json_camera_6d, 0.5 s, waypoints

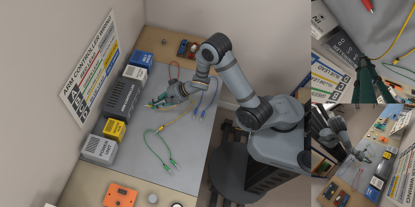R -15 5 1255, -72 33 61, 69 39 61, 16. Camera 1963, -1 -51 -86
{"arm": {"position": [-0.015, 0.005, 1.255], "rotation": [0.036, -0.860, 0.509, 0.691, 0.390, 0.609], "gripper": 0.016}}

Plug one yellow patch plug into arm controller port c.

{"arm": {"position": [-0.042, -0.005, 1.291], "rotation": [0.295, -0.827, 0.478, 0.668, 0.536, 0.516], "gripper": 0.009}}
